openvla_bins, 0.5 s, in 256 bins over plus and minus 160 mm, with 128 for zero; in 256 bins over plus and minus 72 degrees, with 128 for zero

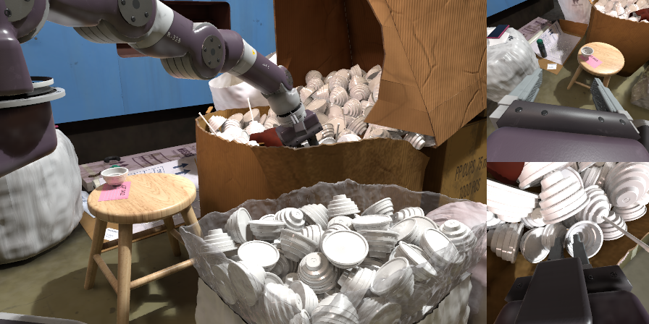R 177 -1 960, 47 79 38, 85 -52 3, 22. L -624 -75 814, 42 18 89, 83 31 -46, 94. Camera 392, -2 -95 -32

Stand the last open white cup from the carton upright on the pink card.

128 128 128 128 128 128 9 128 128 128 128 128 128 255
